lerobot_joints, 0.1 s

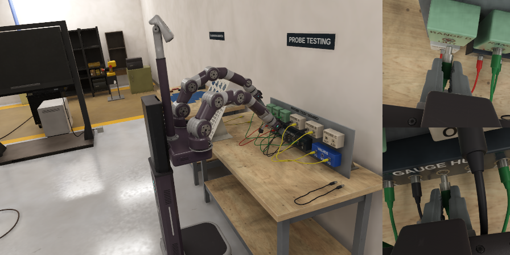R joints -19 40 44 48 -52 16 65, 669 -32 118, 64 0 -77, 0 -100 0, 13. L joints 3 28 30 61 4 28 -6, 664 216 244, 54 0 -84, 0 -100 0, 13. Torso joints 737. Base. Camera -328 -1508 867, 24 90 -35, 95 -29 -10
{"right_j1.pos": -18.8, "right_j2.pos": 40.1, "right_j3.pos": 43.7, "right_j4.pos": 47.8, "right_j5.pos": -51.7, "right_j6.pos": 15.6, "right_j7.pos": 65.2, "right_grip.pos": 14, "left_j1.pos": 3.1, "left_j2.pos": 28.3, "left_j3.pos": 29.8, "left_j4.pos": 61.0, "left_j5.pos": 3.6, "left_j6.pos": 28.0, "left_j7.pos": -5.8, "left_grip.pos": 14, "t1.pos": 736.8, "forward.pos": 0.0, "left.pos": 0.0, "turn_left.pos": 0.0}

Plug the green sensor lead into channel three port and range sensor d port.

{"right_j1.pos": -18.7, "right_j2.pos": 43.2, "right_j3.pos": 44.9, "right_j4.pos": 44.0, "right_j5.pos": -53.6, "right_j6.pos": 15.1, "right_j7.pos": 67.0, "right_grip.pos": 0, "left_j1.pos": 3.1, "left_j2.pos": 31.2, "left_j3.pos": 30.9, "left_j4.pos": 60.0, "left_j5.pos": 3.9, "left_j6.pos": 24.9, "left_j7.pos": -6.2, "left_grip.pos": 0, "t1.pos": 736.9, "forward.pos": 0.0, "left.pos": 0.0, "turn_left.pos": 0.0}
